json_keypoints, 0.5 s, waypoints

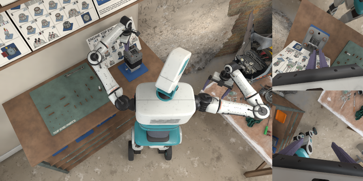R 196 -388 179, -18 10 -98, -50 -87 0, 128. L 517 221 266, 0 0 -100, -95 31 0, 12. Base. Camera -430 190 1465, 45 -2 -89, -1 -100 2
{"right": {"points": [217.5, -399.9, 296.6, 233.1, -323.6, 179.1, 159.3, -451.9, 179.1]}, "left": {"points": [517.0, 221.9, 386.3, 502.2, 226.3, 266.3, 532.8, 216.4, 266.4]}, "base": [0.0, 0.0, 0.000]}

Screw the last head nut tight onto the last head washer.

{"right": {"points": [217.0, -400.1, 296.5, 232.7, -323.7, 179.0, 158.9, -452.0, 179.1]}, "left": {"points": [515.1, 220.5, 386.3, 514.1, 229.8, 266.3, 517.4, 209.9, 266.4]}, "base": [0.0, 0.1, 0.000]}
